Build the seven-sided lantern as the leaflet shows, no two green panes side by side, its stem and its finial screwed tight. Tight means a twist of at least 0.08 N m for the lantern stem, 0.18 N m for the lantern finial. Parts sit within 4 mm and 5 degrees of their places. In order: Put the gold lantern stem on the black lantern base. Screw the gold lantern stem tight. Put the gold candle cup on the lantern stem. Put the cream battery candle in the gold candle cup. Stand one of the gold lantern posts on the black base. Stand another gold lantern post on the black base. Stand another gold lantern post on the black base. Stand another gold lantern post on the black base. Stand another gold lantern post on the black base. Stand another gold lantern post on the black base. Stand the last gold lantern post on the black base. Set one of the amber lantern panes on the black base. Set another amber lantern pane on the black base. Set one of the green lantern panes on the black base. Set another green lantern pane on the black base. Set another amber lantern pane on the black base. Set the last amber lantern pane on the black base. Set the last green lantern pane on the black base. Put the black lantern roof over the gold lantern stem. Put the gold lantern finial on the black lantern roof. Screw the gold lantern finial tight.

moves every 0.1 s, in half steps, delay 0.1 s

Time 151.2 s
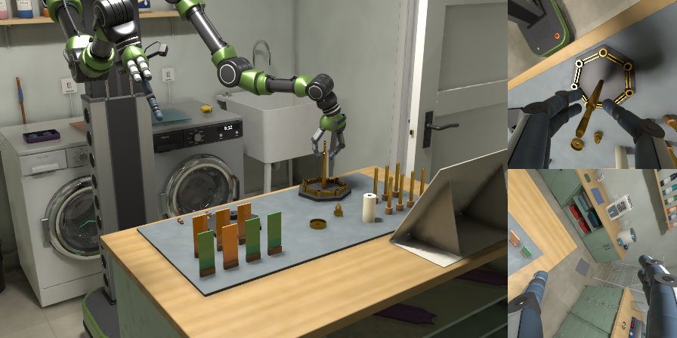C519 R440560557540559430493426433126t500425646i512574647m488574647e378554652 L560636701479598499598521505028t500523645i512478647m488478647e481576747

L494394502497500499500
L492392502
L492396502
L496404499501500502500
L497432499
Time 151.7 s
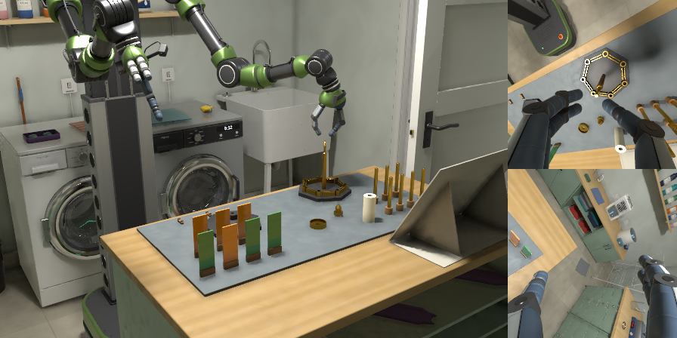C519 R440560557540559430493426433126t500425646i512574647m488574647e378554652 L559615701480598498598520504028t500523645i512478647m488478647e481576747

L497464499503500503500
hold
hold
hold
hold
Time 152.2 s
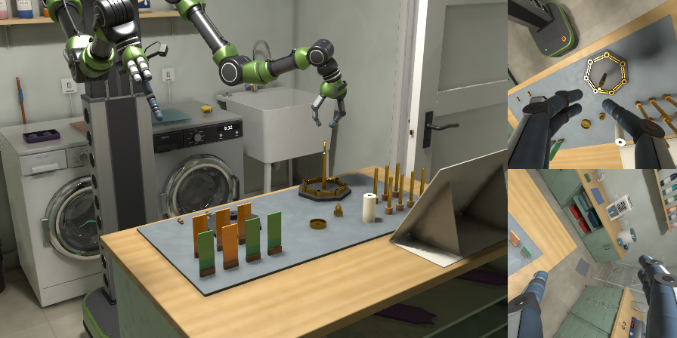C519 R440560557540559430493426433126t500425646i512574647m488574647e378554652 L559613700479598499598521505028t500523645i512478647m488478647e482574746

hold
L499498503
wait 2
B502502500
L498498501 B508509500
B516518500
B525528500
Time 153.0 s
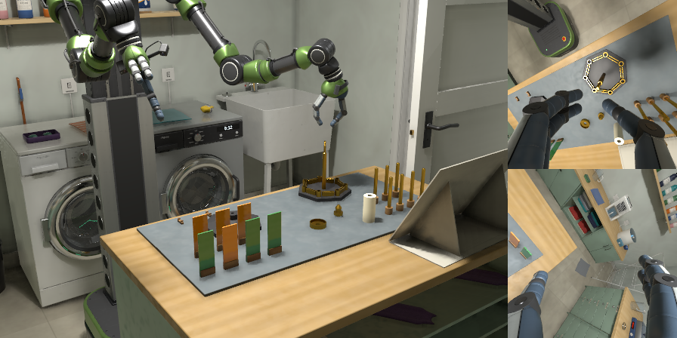C519 R442560557540559430492426433126t500425646i512574647m488574647e382554651 L562611700480598499598520505028t500523645i512478647m488478647e487574745

B532536501
B538543501
B542547501
B544549500
B543548500
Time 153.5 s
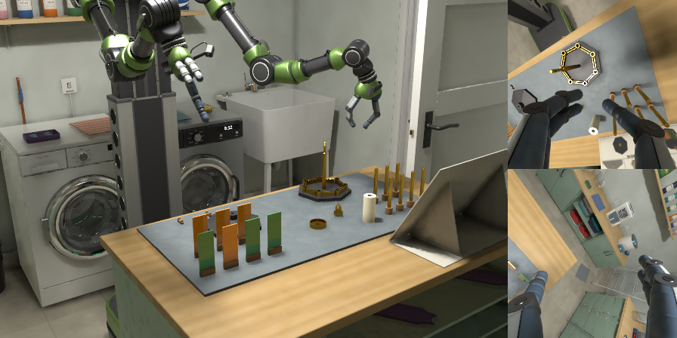C519 R479561551540559430493426433126t500425646i512574647m488574647e412553646 L598613694479598499598521505028t500523645i512478647m488478647e517574740

B540546500
B537541501
B532535501
B525528501
B516519500
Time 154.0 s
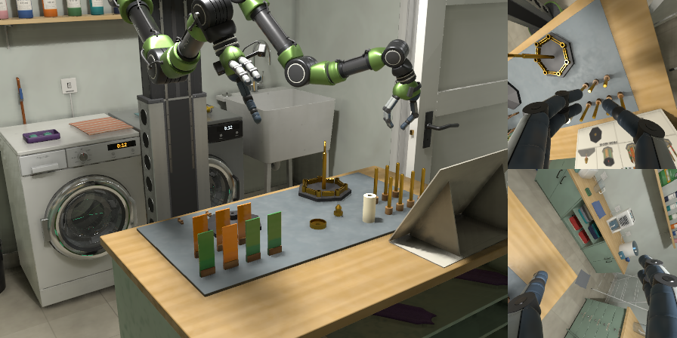C519 R505561547540560430494426433126t500425646i512574647m488574647e439554641 L623613691478598499598522505028t500523645i512478647m488478647e544574736

B508509500
hold
hold
hold
hold
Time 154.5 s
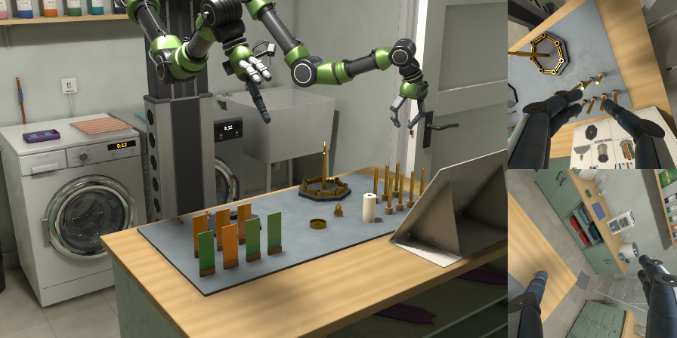C519 R504560547540559430493426433126t500425646i512574647m488574647e442554641 L623612691479598499598521505028t500523645i512478647m488478647e547574736

hold
hold
hold
hold
hold
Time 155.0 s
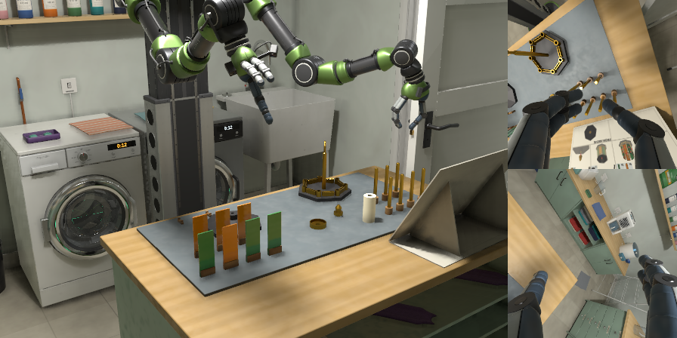C519 R506560547540559430493426433126t500425646i512574647m488574647e443554641 L625613690479598499598521505028t500523645i512478647m488478647e547574736

hold
hold
hold
hold
R499506503e501504497 L499506503e503504497
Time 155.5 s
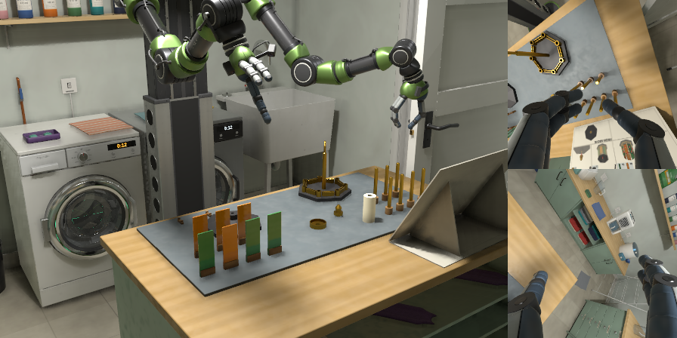C519 R505560547540559430493426433126t500425646i512574647m488574647e442554641 L624613690479598499598521505028t500523645i512478647m488478647e547574736

R497520503e501518497 L497520503e503520497
R495538504e501536497 L495536504e503536497
R496546501e501544497 L496546501e503546497
R496542501e501540497 L498542501e503540497
R498526501e501524497 Le503526497
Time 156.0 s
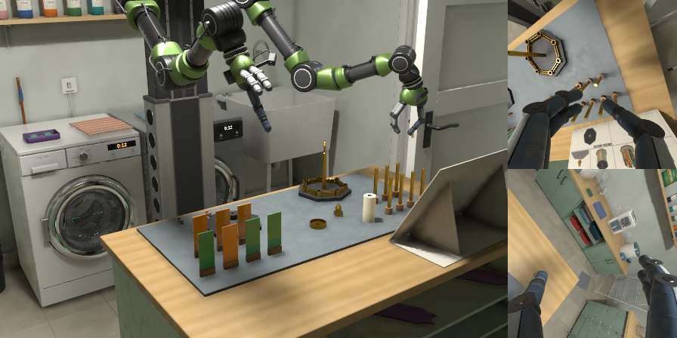C519 R505567547540559430493426433126t500425646i512574647m488574647e442561641 L624620691479598499598521505028t500523645i512478647m488478647e547581736

L498510501
hold
hold
L474510485496502499500t500504500i500497500m500497500
R496500501 L450522464491504499500t500512500i500488500m500488500
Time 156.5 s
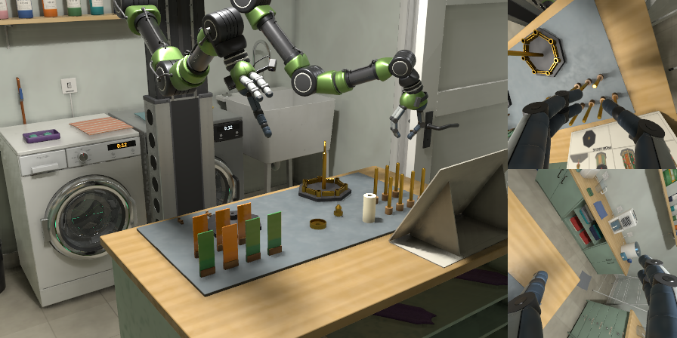C519 R505569547540559430493426433126t500425646i512574647m488574647e443562641 L623622689479598498598521504032t500525645i512476647m488476647e547583736

L419536438487508500500t500516500i500484500m500483500
L399544421485510499500t500513500m500487500
L383550412483512499500
L376552410480512498500
L374556408479512499500
